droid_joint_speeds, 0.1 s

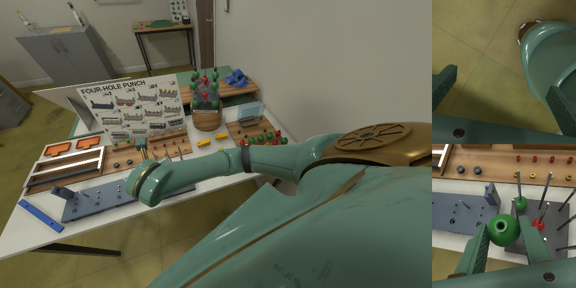R joints 42 13 -68 122 53 -138 -59, 425 -25 988, 67 0 -74, 0 -100 0, 37. L joints -47 53 -14 126 39 -71 62, 97 336 749, 0 0 -100, 0 -100 0, 110. Torso joints 387. Base. Head -38 51. Camera 109 -47 1418, 49 -39 -78, -62 -79 0

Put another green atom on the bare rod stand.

[0.01, 0.08, -0.05, 0.00, -0.07, 0.13, -0.03, 0.76, 0.00, 0.00, 0.00, 0.00, 0.00, 0.00, 0.00, 0.00, 0.000, 0.000, 0.000, 0.00, 0.00, 0.00]
